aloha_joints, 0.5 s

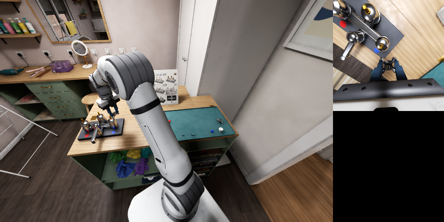R joints -13 26 91 0 63 -10, 600 125 169, -1 -1 -100, 39 -92 0, 30. Torso joints 480. Base. Head -31 43. Camera -5 107 657, 63 -38 -68, -51 -86 0
[-0.231, 0.462, 1.592, -0.007, 1.101, -0.168, 0.27, 0.480, 0.000, 0.000, 0.000, -0.539, 0.745]

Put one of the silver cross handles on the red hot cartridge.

[-0.377, 0.664, 1.179, -0.001, 1.310, -0.026, 0.19, 0.480, 0.000, 0.000, 0.000, -0.537, 0.745]
